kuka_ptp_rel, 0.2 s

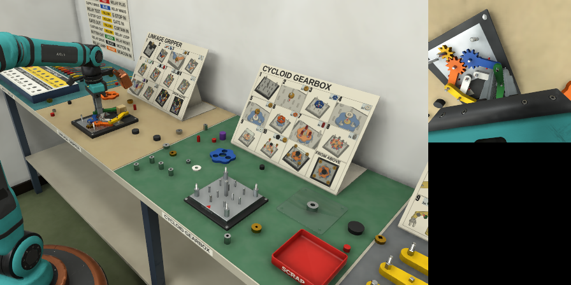R joints -9 -3 111 0 72 39, 606 90 887, 0 0 -100, 49 87 0, 17. Base. Camera -370 -927 1498, 77 39 -50, 45 -89 0

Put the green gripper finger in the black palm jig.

PTP_REL {A1 0.04, A2 0.01, A3 -0.01, A4 0.02, A5 0.06, A6 -0.05}
GRIP(32.3)
